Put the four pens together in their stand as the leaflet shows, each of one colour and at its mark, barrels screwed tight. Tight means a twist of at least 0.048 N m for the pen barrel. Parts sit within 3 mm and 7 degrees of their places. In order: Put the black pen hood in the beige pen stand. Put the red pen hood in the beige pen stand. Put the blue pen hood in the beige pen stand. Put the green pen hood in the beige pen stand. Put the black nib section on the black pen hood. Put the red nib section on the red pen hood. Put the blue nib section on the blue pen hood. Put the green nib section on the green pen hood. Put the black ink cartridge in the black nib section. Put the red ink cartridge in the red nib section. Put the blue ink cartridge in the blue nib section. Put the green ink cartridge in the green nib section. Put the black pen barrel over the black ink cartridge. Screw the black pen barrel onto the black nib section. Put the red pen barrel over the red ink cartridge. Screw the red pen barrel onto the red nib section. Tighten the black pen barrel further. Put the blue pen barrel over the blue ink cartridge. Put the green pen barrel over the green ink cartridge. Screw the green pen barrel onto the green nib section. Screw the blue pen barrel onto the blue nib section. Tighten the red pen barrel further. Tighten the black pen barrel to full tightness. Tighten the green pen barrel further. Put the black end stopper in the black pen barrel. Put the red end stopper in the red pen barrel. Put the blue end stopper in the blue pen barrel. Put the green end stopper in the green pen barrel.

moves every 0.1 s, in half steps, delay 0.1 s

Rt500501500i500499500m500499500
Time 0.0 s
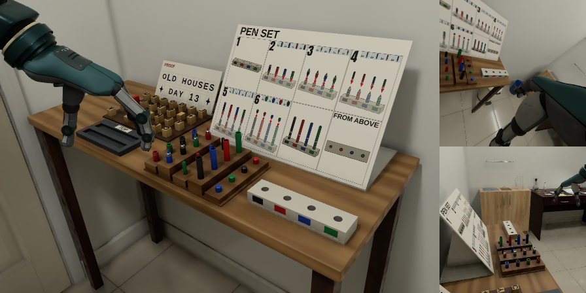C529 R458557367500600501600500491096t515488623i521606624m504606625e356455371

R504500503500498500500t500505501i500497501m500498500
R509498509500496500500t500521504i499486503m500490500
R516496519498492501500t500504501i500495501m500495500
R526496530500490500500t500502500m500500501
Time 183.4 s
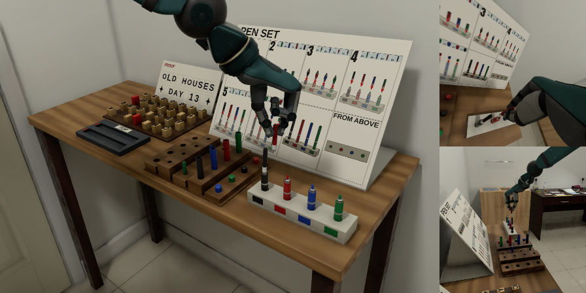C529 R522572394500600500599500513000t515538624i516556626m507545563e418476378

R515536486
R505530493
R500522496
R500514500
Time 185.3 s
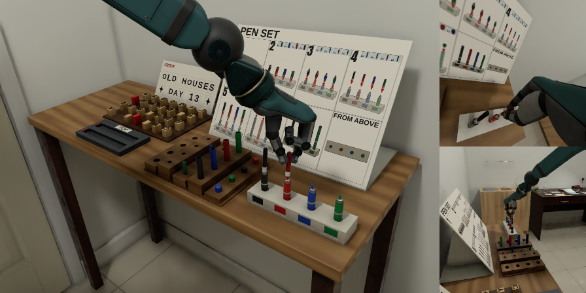C529 R527583391500600500599500510000t515538624i516556626m507545563e424483377

R498504501
R498504501
R500506500
R500506500
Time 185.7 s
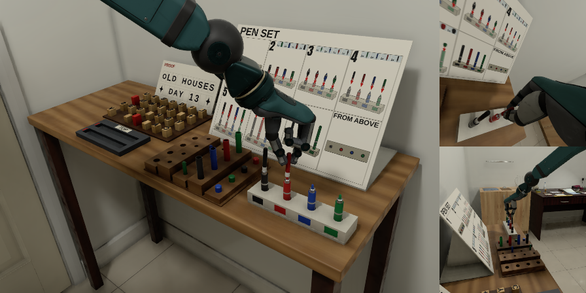C529 R526583391500600500599500510000t515538624i516556626m507545563e424483377

R500506500
R500508500
R500500500
R500498500500500500500
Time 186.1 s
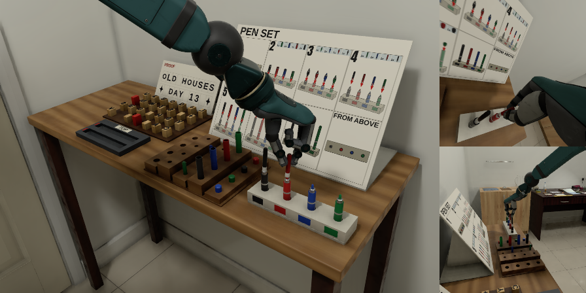C529 R526584391500600500599500510000t515538624i516556626m507545563e425483377

R500500500
hold
hold
hold
hold
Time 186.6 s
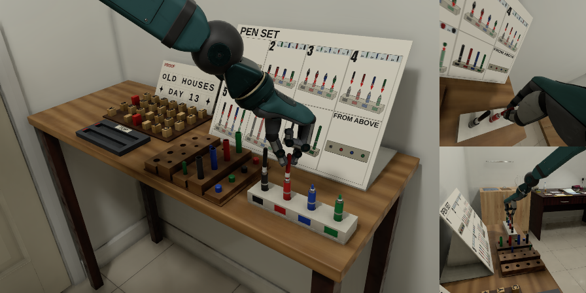C529 R526584391500600500599500510000t515538624i516556626m507545563e424483377

Rt502516494i503482493
R500502500t502517494i504481492
R500504500
hold
R500504500i495491496
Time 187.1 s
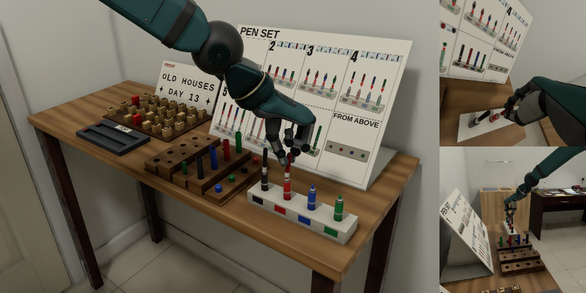C529 R526584391500600500599500510000t514546622i524545622m507545563e425483377

R500504500i495496498
R500504500
R500504500i499493497
R500504500t507506498
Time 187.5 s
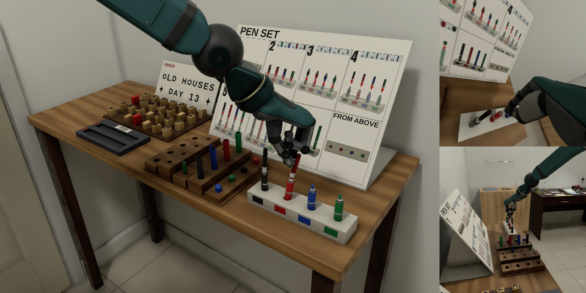C529 R526585391500600500599500510000t509550620i519545622m507545563e425483377

R500504500
R500504500t507507498i500493496
R500504500
R500504500
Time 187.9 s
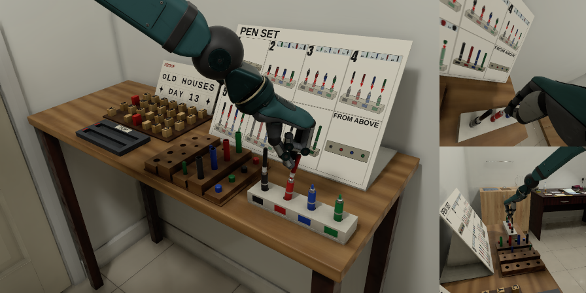C529 R526586391500600500599500510000t509549621i519544622m507545563e425484377

hold
hold
hold
hold
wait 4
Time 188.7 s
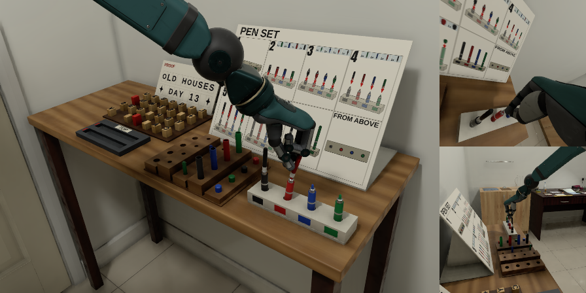C529 R526586391500600500599500510000t508549621i518544622m507545563e425484377

hold
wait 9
R500498500
R500496500
R500494500
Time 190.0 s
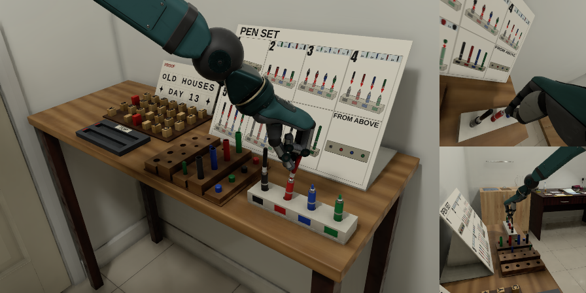C529 R526586391500600500599500510000t508549621i518544622m507545563e425484377

R500494500
R500494500
R502494499
R502494499
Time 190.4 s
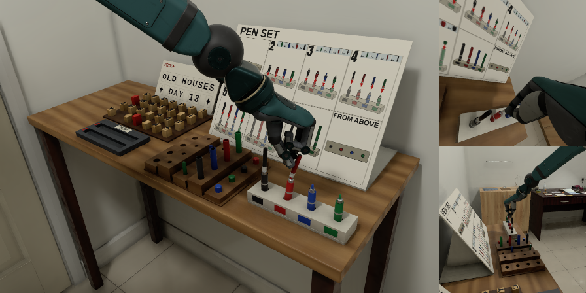C529 R527585391500600500599500510000t508549621i518544622m507545563e425483377

R500494500
R500494500
hold
R500496500i501493497
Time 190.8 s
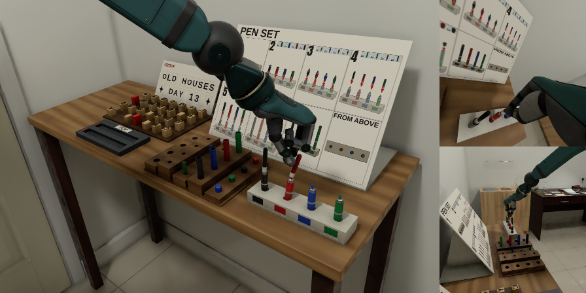C529 R527584391500600500599500510000t508549621i518544622m507545563e425483377

R500494500
R500494500
R500494500
R500496500
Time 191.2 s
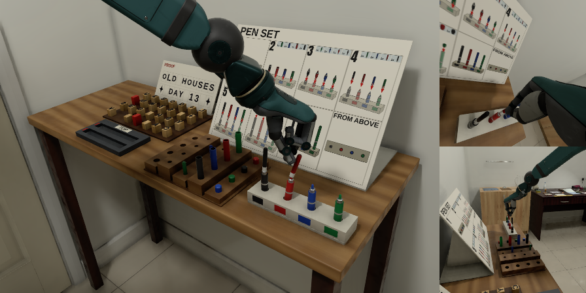C529 R527583391500600500599500510000t508549621i518544622m507545563e424483377

R500496500
R500494500
R500494500
R500494500
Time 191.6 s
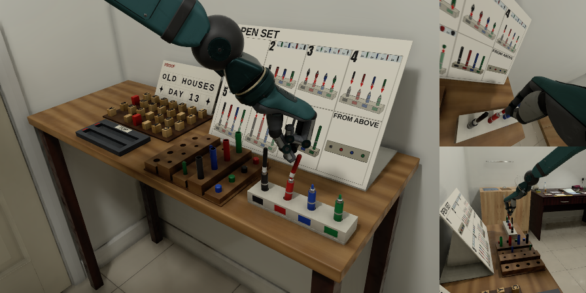C529 R527582391500600500599500510000t508549621i518544622m507545563e424482377

R500496500
R500496500
R498496501
R498494501
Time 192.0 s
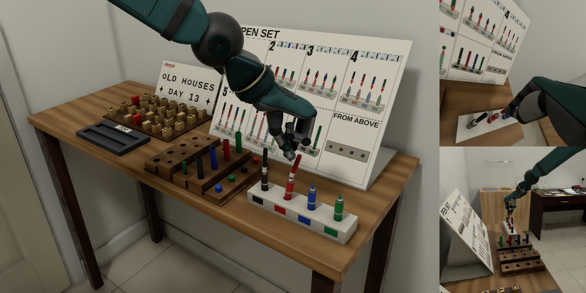C529 R527581391500600500599500510000t508549621i518544622m507545563e423482377

R500494500
R500496500
R500496500
R500496500
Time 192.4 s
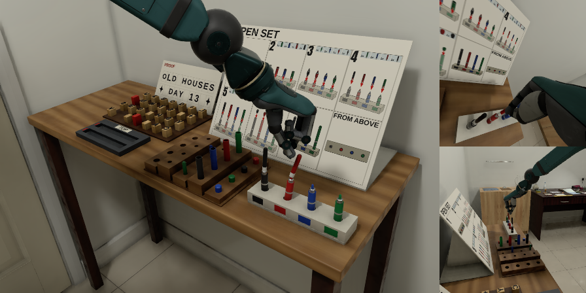C529 R526580391500600500599500510000t508549621i518544622m507545563e423481377

R500494500
R500494500
R500494500
R500494500
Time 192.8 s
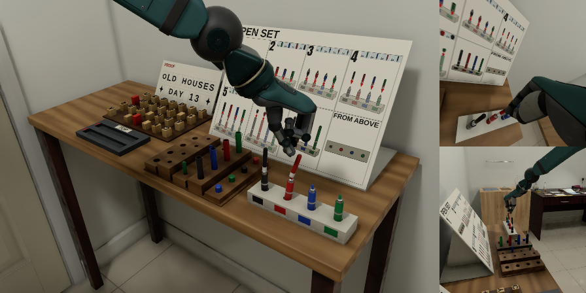C529 R526579391500600500599500510000t508549621i518544622m507545563e423481377

R499496498
hold
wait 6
R500496500t508506498i501494497
R500492500t508505499i501495498
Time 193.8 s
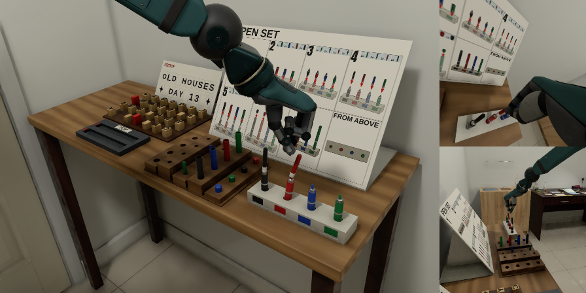C529 R526578391500600500599500510000t508549621i518544622m507545563e422481377

R500490500
R502494499t508504499i500496498
R504496500501502502500i500496498
R504498500502502504500t508504499
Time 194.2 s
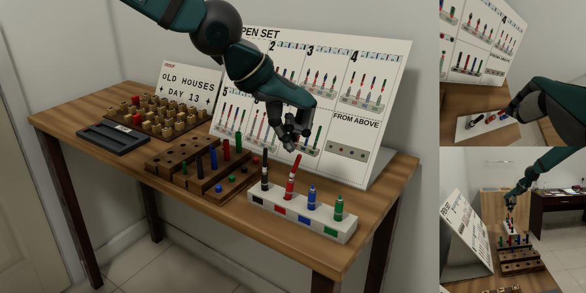C529 R527576391500600500600500510000t508549621i518545622m507545563e422480377

R508500498502504508500t508498501i500502501m500500502
R512500497503506512500t507487503i498513503m500500505
R514500497504508513500t506480503i497521503m500497509
R513500498503508514500t506481503m500498508
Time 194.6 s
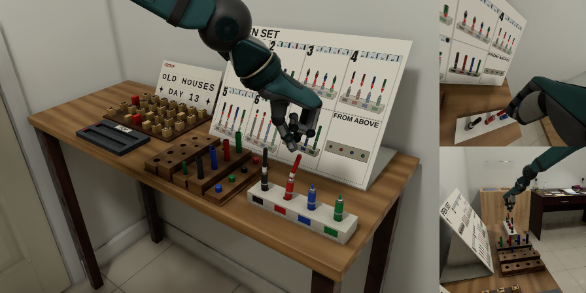C529 R528576391495600501600505507000t508546621i518546623m507545565e424482377

R513500498503508514500t506487502m500499504
R512502497503508512500m500500502
R510500497502506508500i500502500m500501502
R506500499501504506500
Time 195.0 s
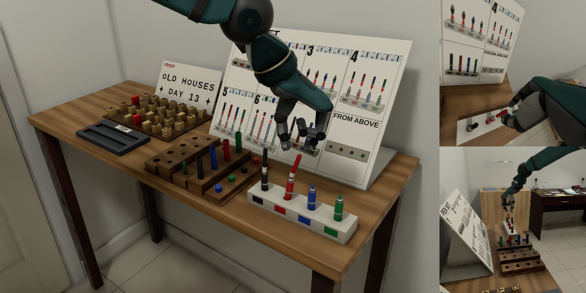C529 R530576390485599504599515501011t515528624i515565626m507543572e428487377

hold
hold
hold
hold
hold
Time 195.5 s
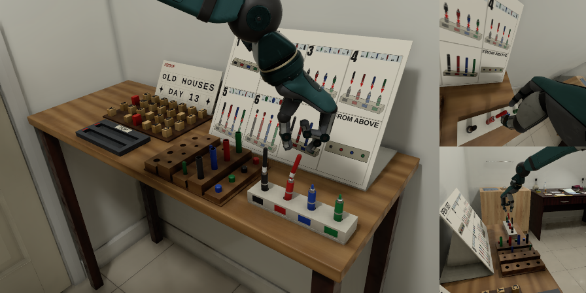C529 R531576390482598505598518500012t515528624i515567625m507544574e429489377

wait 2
R502502499502502504500i500499500
R503504496502506508500
R506508495503508510500
R506508495503510512500t500501500
R505508497503510512500
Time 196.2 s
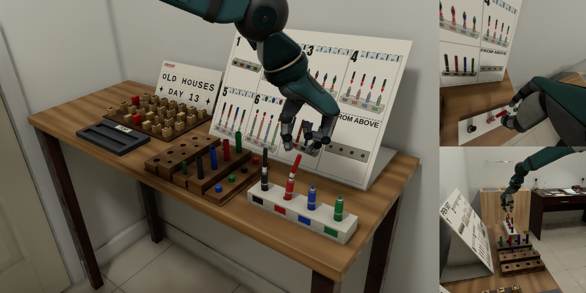C529 R531577390478597507597522497012t515528624i515566626m507544574e431491377

R504508498502508508500
R502506499502504504500
R500506500
R498508501
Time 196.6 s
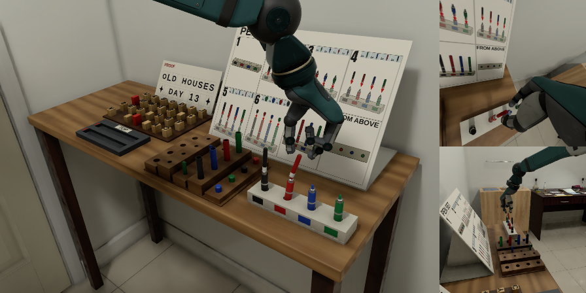C529 R532579390473596510596528492011t515529624i515566626m507544574e434495377

R498512501
R496512502
R496514500
R496514500
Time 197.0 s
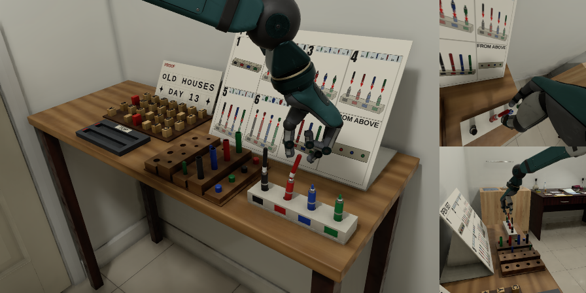C529 R532581390473596510596528492011t515529624i515566626m507544574e434495377

R496514500
R496510502
hold
R500502500
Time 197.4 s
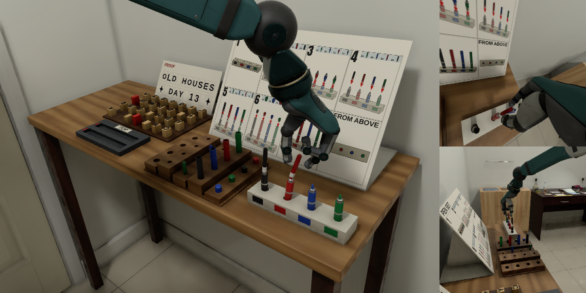C529 R531584390473596510596528492011t515529624i515566626m507544574e434495377

hold
hold
Rt500504500i500495500
hold
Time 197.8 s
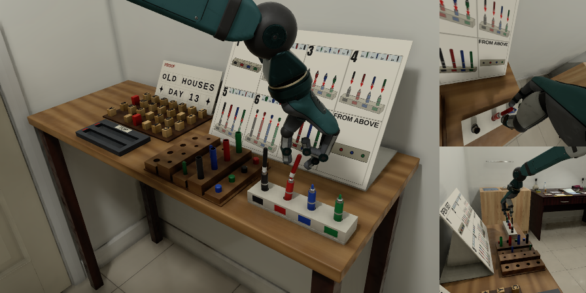C529 R531584390473596510596528492011t515529624i515566626m507544574e434496377

Ri500494500
Rt500503500i501494500
Rt500503500i501494500
Rt500503500i501494500
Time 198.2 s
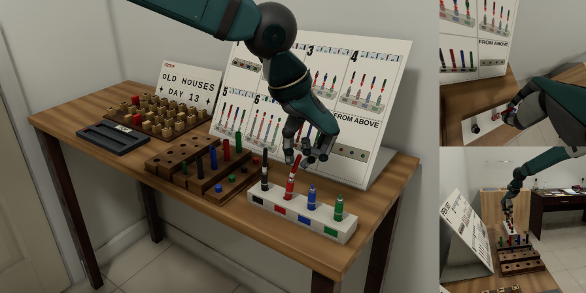C529 R531584390473596510596528492003t516533624i516558626m507544574e434496377

Rt499503500i500494499
Rt499500500i500497499
Rt500504499i501495498m500500499
Rt501509497i501492497m500500497
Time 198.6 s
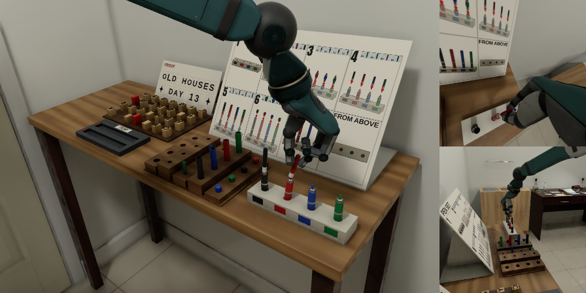C529 R531584390473596510596528492000t515534625i516554626m507544574e434496377

Rt501510497
Ri501491497m500500497
Rm500500497
Rm500500497
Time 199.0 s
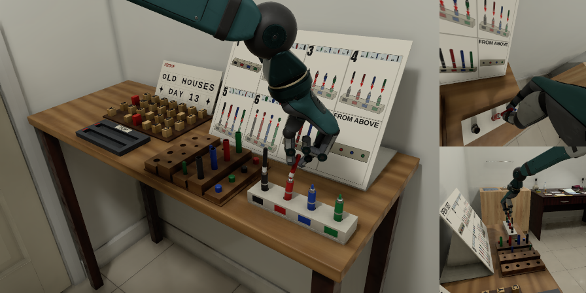C529 R531584390473596510596528492000t515535624i516554625m507544571e434496377

Rm500500497
hold
Rm500500497
hold
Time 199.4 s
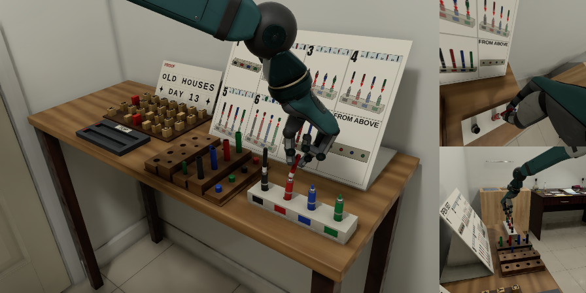C529 R531584390473596510596528492000t515535624i516553625m507544567e434496377

Rt502509497m500500497
hold
hold
Rm500501498
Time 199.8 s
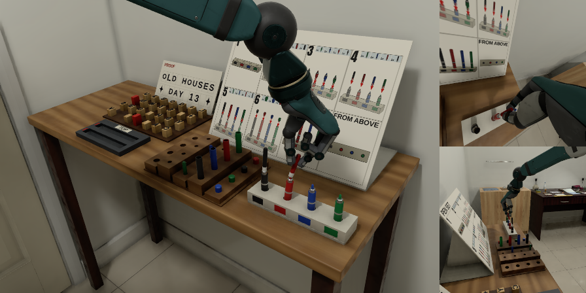C529 R531584390473596510596528492000t516535624i516554625m507544564e434496377

hold
R498500501
R498500501499498498500
R496498502
R496498502500496496500
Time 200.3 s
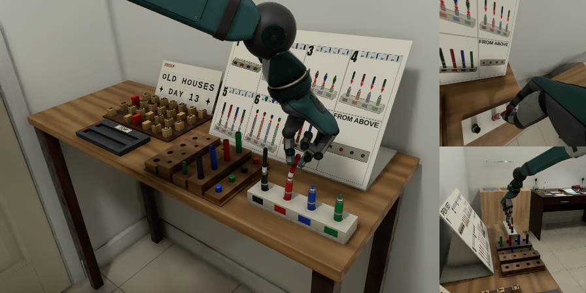C529 R531584390473596510596527492000t516535624i516554626m507545562e434495377

R496498502498496492500
R496498502498494492500
R494498501497494490500
R494500501497494490500
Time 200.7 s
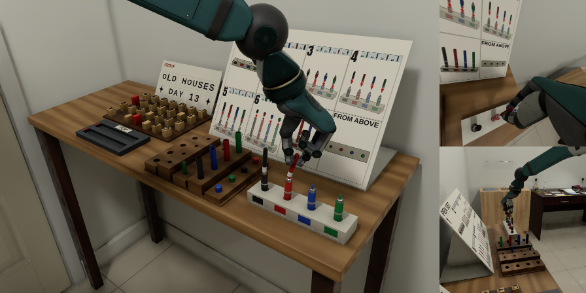C529 R530584390477597508597523495000t516535624i516554626m507545562e432493377

R492498502497494490500
R493498504497492488500
R493500504497492488500
R492500502497492488500
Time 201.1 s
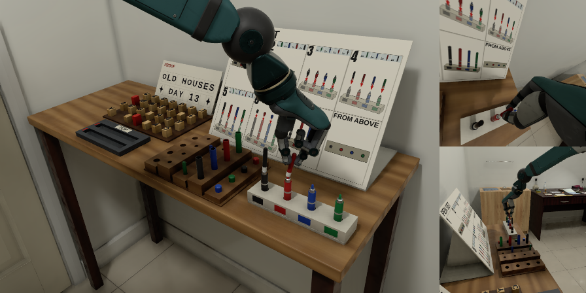C529 R529584390485599505599516500000t516535624i516554626m507545562e429489377

R492500502497494488500
R495498503497494488500
R495498503497494490500
R494500501498494492500
